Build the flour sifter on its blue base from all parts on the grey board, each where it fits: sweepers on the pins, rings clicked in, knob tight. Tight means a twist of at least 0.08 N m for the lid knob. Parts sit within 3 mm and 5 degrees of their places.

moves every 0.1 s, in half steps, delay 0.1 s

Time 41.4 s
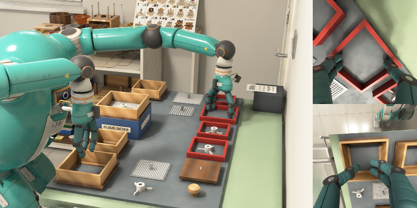C522 R452649530500600500525500597022t500480645i512519647m488519646e388591490 L561665637500600500551500414098t500554648i512439647m488438647e499605677

Lt500505501i500494500m500495500
Lt500506500i500495500m500497500
Lt500508499i500492499m500495499
Lt500511498i500490498m500493498
Lt500514496i500486495m500490496
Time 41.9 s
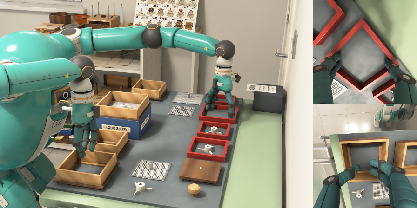C522 R452649530500600500525500597022t500480645i512519647m488519646e388591490 L561665637500600500551500414106t500557649i512435648m488433648e499605677

Lt500517495i500484493m500489495
L500502500t500520493i500486494m500487494
Lt500522492i500486494m500485494
hold
L500502500
Lt500507500i500493498m500495499
L500502500t500505501i500490497m500494499
Lt500503501i500486496m500493499
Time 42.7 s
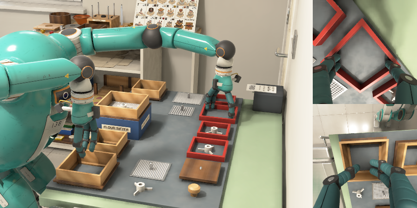C522 R452649530500600500525500597022t500480645i512519647m488519646e389591490 L561665637500600501551500414106t500558648i512435648m488434647e499605677

Lt500506499i500485494m500491498
Lt500512497i500483493m500491497
L498494501t500517495i500483492
L496476501
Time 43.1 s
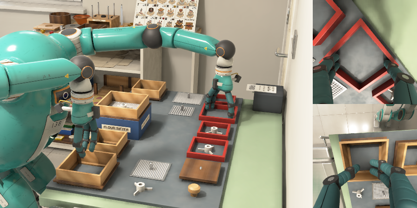C522 R452649530500600500525500597022t500480645i512519647m488519646e388591490 L562665636500600500551500414106t500555650i512432647m488431647e499605677

L483452495502502501500
L460436486t500516497i500498500m500501499
L440434478t500517496i500497500m500500498
L424442474t500519494i500495500m500498497
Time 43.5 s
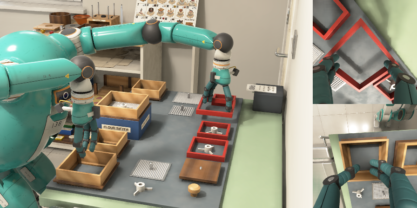C522 R452649530500600500525500597022t500480645i512519647m488519646e389591490 L557657635500600501550501413106t500556649i512433647m488432647e498600680

L414448473t500520492i500490497m500492496
L412452472t500519493i500483495m500486496e485454531
L411452470t500515495i500480493
L411452470
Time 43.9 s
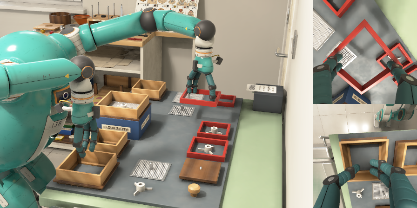C522 R452649530500600500525500597022t500480645i512519647m488519646e389591490 L540645630501600501550500413106t500562647i512439649m488438647e495590689

L411454470
L409460469
L407470469
L403482468
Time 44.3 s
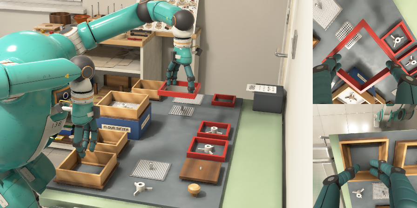C522 R452649530500600500525500597022t500480645i512519647m488519646e388591490 L521636623501600501550500413106t500560647i512436649m488435647e492583692

L401492467
L400498465e492478483
L400502465e492478477
R500500500 L401502467e492478471
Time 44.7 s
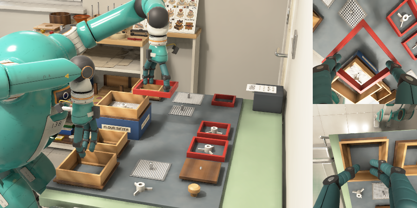C522 R452649530500600500525500597022t500480645i512519647m488519646e388591490 L499633616501600501550500413106t500559647i512436649m488435647e490578689

L407502469e493482467
L413500470e492482464
L433504479e494488471
L462502487
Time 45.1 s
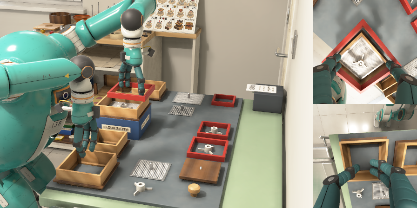C522 R452649530500600500525500597022t500480645i512519647m488519646e389591490 L479634609501600501550500413106t500559647i512436649m488435647e489574683

L485502494
L496502499
hold
hold
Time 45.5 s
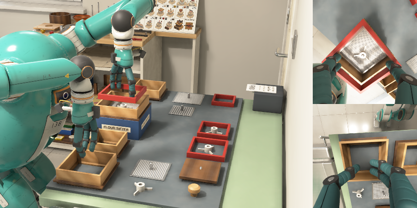C522 R452649530500600500525500597022t500480645i512519647m488519646e389591490 L474635608501600501550500413106t500559647i512436649m488435647e488573680

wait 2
L500500500
Rt500499500m500501500
Rt500487503i500512503m500513503
Rt500458502i500536502m500540502
Rt500440493i500562493m500565492
Rt500440482i500567481m500562484
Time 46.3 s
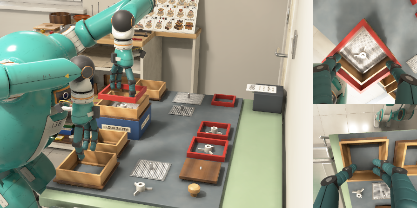C522 R452649530500600500525500597052t500464649i512533650m488534650e389591490 L474635608500600501550500413106t500559647i512436649m488435647e488573680

Rt500458479i500543483m500541483
Rt500477485i500525485m500524485
Rt500489492
Rt500494495m500506495
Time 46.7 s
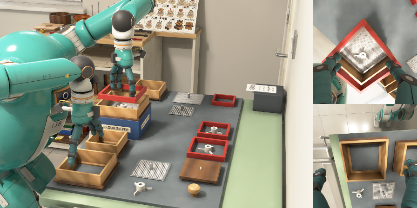C522 R452649530500600500525500597126t500404632i512597633m488596633e389591490 L474635608500600501550500413106t500559647i512436649m488435647e488573680

Rt500500499i500499500m500500499
R501508498t500510507i500489506m500489506 L499506498499502504500
R502522499t500512510i500487508m500487508 L499514498498502506500
R502534499t500512510i500489507m500487509 L499516498500500506500
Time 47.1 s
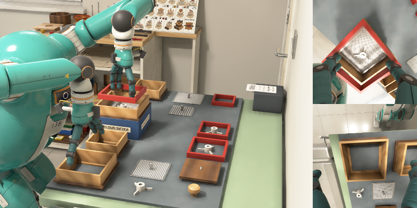C522 R452650530500600500525500597126t500401629i512598632m488598631e389591490 L474635607499600500550501413106t500559647i512436649m488435647e489573680

R502540499t500511509i500490507m500489508 L500514500
R502536499t500506504m500494504 L502510501
R500530500i500496502 L503504503
R499518502t500506503i500495502m500495502 L505502504
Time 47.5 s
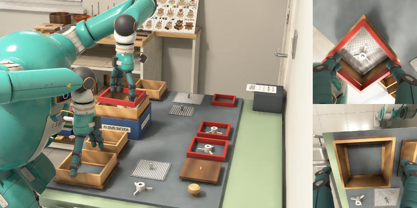C522 R453658530500600500525500597126t500415640i512585640m488584641e390592490 L474638607497600501549502413106t500559647i512436649m488435647e490575680

R500508500t500501500i500498501m500499500
Rt500505502i500495502m500496502 L502504501501500496500
Rt500510504i500491504m500492504 L500506500502500492500
Rt500513506i500488505m500489505 L498506499504502493500
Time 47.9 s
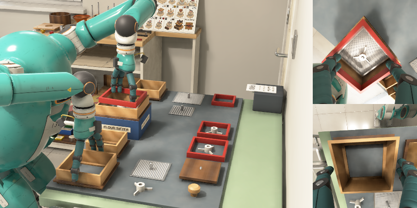C522 R453660530500600500525500597126t500419641i512581642m488581642e390592490 L475639608498600501550502413106t500559647i512436649m488435647e490576680

Rt500511505 L496506499504502493500
Rt500491496i500507497m500506497 L498516499
Rt500488494i500510496m500509496 L498526499
Rt500489494m500509496 L500530500
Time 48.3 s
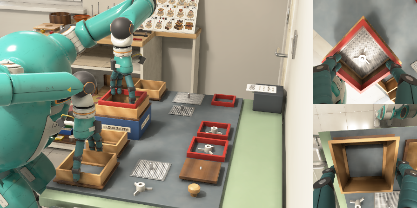C522 R453660530500600500525500597126t500426645i512574645m488574645e390592490 L474641608502600503549502413106t500559647i512436649m488435647e489575678

Rt500496499i500503499m500503499 L500530500
Rt500500501 L498522499
Rm500499501
Ri500499500 L500500500
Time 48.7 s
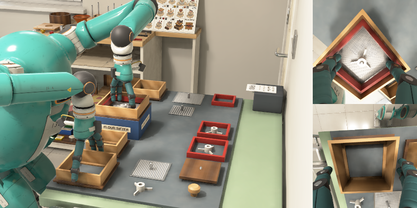C522 R453660530500600500525500597126t500416641i512582642m488582642e390592490 L474647607502600503549502413106t500559647i512436649m488435647e491578677

Rt500501500
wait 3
L500498500
hold
hold
L500504500
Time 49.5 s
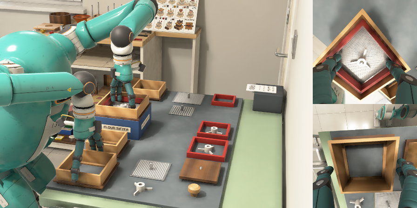C522 R453660530500600500525500597126t500418641i512581642m488581643e390592490 L474647607502600503549501413106t500559647i512436649m488435647e491578677

L500510500
L500514500
L500514500
L500514500
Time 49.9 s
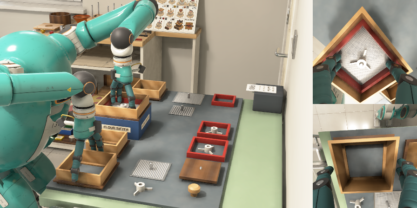C522 R453660530500600500525500597126t500418641i512581642m488581643e390592490 L474648607502600503549501413106t500559647i512436649m488435647e491578677

L500518500t500505500i500493497m500495499
R500500500 Lt500501502i500489495m500493499
Lt500498502i500488494
L499508502i500486494m500492499
L499500504t500504500i500484493m500490497
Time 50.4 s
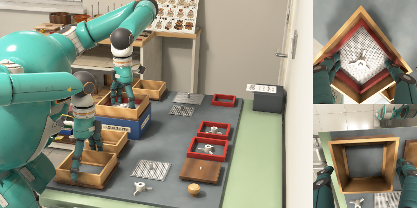C522 R453660530500600500525500597126t500418641i512581642m488581643e390592490 L474649607503600501549499413106t500557649i512434647m488433647e491579677

L499496504506500502500t500508498i500485494m500490496
L499492504e495488496
L499492504
hold
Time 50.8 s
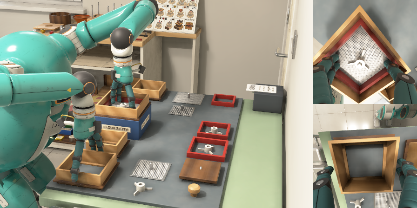C522 R453660530500600500525500597126t500418641i512581642m488581643e390593490 L475648607503600502549500413106t500555649i512432646m488431647e491578677

L499496504
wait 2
Lt500510498i500505501m500504500
Lt500501498i500510501m500503499
Lt500499498m500501499
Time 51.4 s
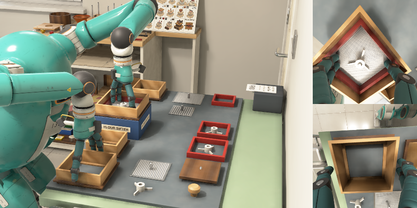C522 R453660530500600500525500597126t500418641i512581642m488581643e390592490 L474648607503600503549501413106t500556649i512433646m488432647e491577677

Lt500498499i500506501m500500499
hold
hold
Li500501500
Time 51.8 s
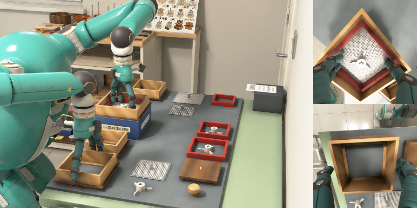C522 R453660530500600500525500597126t500418641i512581642m488581643e390592490 L474647607503600503549502413100t500557647i512443647m488435646e490577677

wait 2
Rt500508504i500493504m500490504
Rt500512504i500490504m500486504
Rt500511503i500490503
Ri500491502m500498501
Rt500493498i500498501m500497501
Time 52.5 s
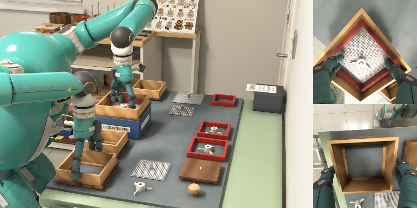C522 R453660530500600500525500597126t500427645i512572646m488571646e390592490 L474647607503600503549502413100t500557647i512444647m488435646e490577677

Rt500502502i500492503m500489503
Rt500514505i500485504m500482504
Rt500525507i500482504m500480504
R500490500t500525507m500482504 L500488500
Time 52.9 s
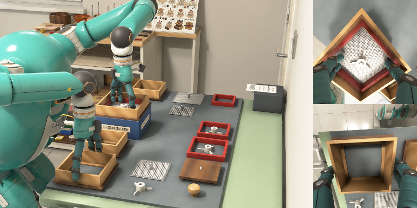C522 R453660530500600500525500597126t500424644i512568647m488568647e390592490 L474647607503600503549502413100t500557647i512444647m488435646e490577677

R501472502t500530507i500479502m500477502 L500468500
R505448512t500529507 L507448506
R509428528t500527507 L516440517
R513422550 L533450539
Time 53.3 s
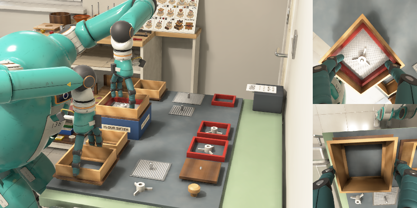C522 R453654531500600500525500597125t500425645i512568646m488568646e390592490 L475641608503600503549502413100t500557647i512444647m488435646e489575678

R519432570e560466515 L556474564
R523442586 L570494581499500502500
R525450595 L575502586
R524458597 L573508586e490520585
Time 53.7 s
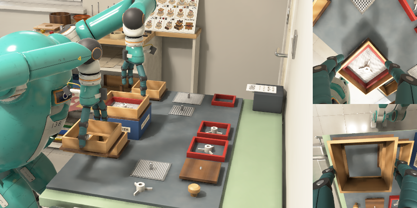C522 R457639545500600500525500597126t500425645i512568646m488568646e402585493 L485634620502600503549502413100t500557647i512444647m488435646e489575692

R523460594 L570516581500500500500e485518579
R523462598 L568526580
R525470601e578460560 L568532582498498499500
R526480603e578464568 L570536583
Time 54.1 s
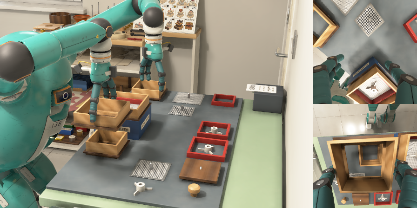C522 R461631565500600499525501597126t500425645i512568646m488568646e421577503 L500637637501600502549501413100t500557647i512444647m488435646e486580709

R527488601502502499500e572470573 L568534580
R527496601e569476576 L567532578500500500500
R529498602e566482582 L566534580
R528500598e559486584 L566534580
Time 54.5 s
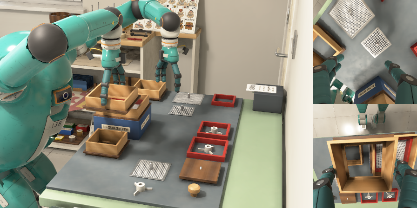C522 R467628588500600499526501597126t500425645i512568646m488568646e437570519 L515645655500600501550501413100t500557647i512444647m488435646e483586721

R524502588e549490577 L566534580
R518500568e533492559 L563532577
R510502538 L558530571500500500500
R504502516 L543522552
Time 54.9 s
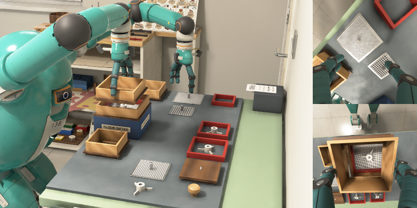C522 R472628606500600499526501597126t500425645i512568646m488568646e448568535 L529652672500600501550501413100t500557647i512444647m488435646e480591728

L527512529
L511506512
hold
L501500502
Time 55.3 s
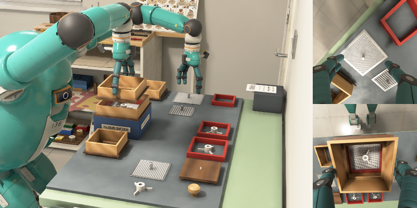C522 R472628609500600500526500597126t500425645i512568646m488568646e449568537 L535656680500600501549501413100t500557647i512444647m488435646e480593729

hold
hold
hold
R501504502501500498500 Lt500496498i500506499m500509500
R501510504502500494500 Lt500492498i500510499m500513500
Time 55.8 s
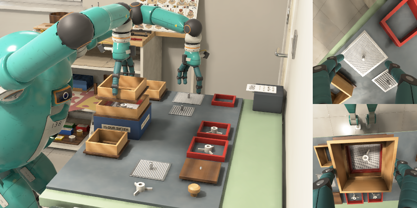C522 R472628608500600500526500597126t500425645i512568646m488568646e449568537 L536656680500600501550501413100t500557647i512444647m488435646e480593729

R500512506502498494500 Li500510499m500513500
R499510504500498494500 L500502500t500495499i500512500m500513500
R499510502 Lt500496500i500512500m500513500
R500510500501500498500 L500502500t500495500i500512500m500513500
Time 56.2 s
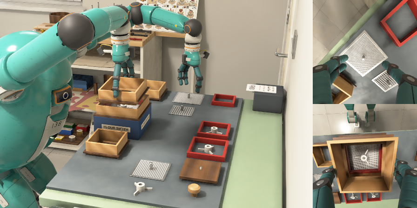C522 R472631609504600501525498597126t500425645i512568646m488568646e449568537 L536656680500600501550501413079t500549645i512455646m488450646e480593729

R498508499 Lt500494500i500512500m500512500
R495504496 Lt500492500i500512500m500512500
L498502499t500491500i500512500m500512500
R496500499499500502500 L498506499t500488500i500510500m500512500
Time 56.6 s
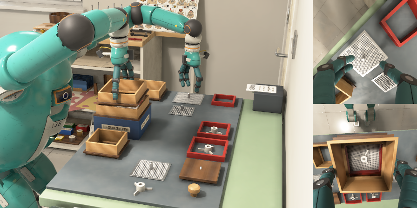C522 R472632609505600501525498597126t500425645i512568646m488568646e449569536 L536656680500600501550501413057t500542645i512470647m488465646e480594729

R498504499496500505500 L498520499498498499500t500488500i500505500m500511500
R502506501496500507500 L496534499t500488500i500503500m500505500
R503508503496500507500 L496540501499498502500i500501500m500501500
R503506503496500505500 L498536499t500495499i500506499m500505499
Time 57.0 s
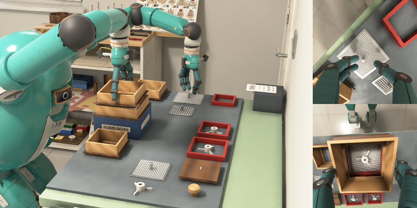C522 R472633609502600499525500597126t500425645i512568646m488568646e450569537 L535660680500600500550500414032t500528646i512479647m488478646e480595729

R504504501 L500522500t500497500i500501500m500502500
R504502501 Lt500494498i500504499m500504499
R502504501 L500500500t500486496i500509497m500509497
R500504500 Lt500499500i500501500m500501500
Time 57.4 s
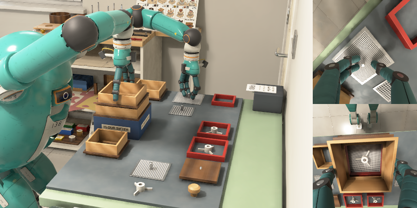C522 R472634609500600498525502597126t500425645i512568646m488568646e451570539 L535665680499600500551501414023t500522645i512482646m488481646e481597729

Lt500504502i500496501m500497501
R500500500 Lm500495502
R500500500 Li500496501
hold
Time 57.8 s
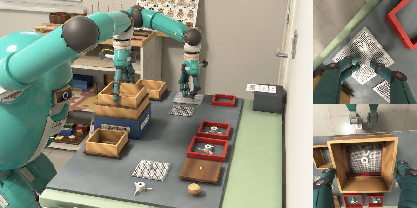C522 R472635609500600498525502597126t500425645i512568646m488568646e451570539 L535665680499600500551500414021t500520645i512482646m488481646e481597729

Rm500475504
R503500497
R504500495
hold
hold
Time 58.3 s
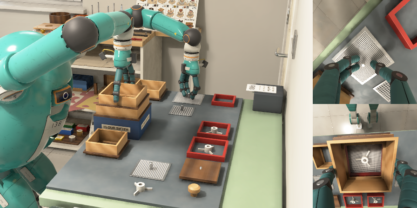C522 R473635609500600498525502597126t500425645i512568646m488568646e451571538 L535665680499600500551500414023t500521645i512480646m488480646e481597729

hold
R498498499
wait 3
Lt500486498i500510499m500510499
hold
Lt500486498i500510499m500511499
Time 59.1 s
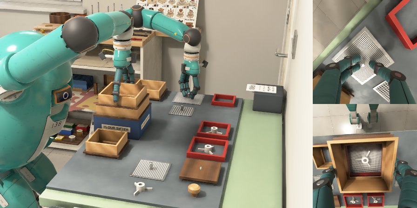C522 R473635609500600498525502597126t500425645i512568646m488568646e451571538 L535665680499600500551501414012t500514645i512485646m488485646e481597729

Li500509498m500509498
Lt500496499
Lt500496499i500507498m500506498
Lt500495498i500507498m500507498
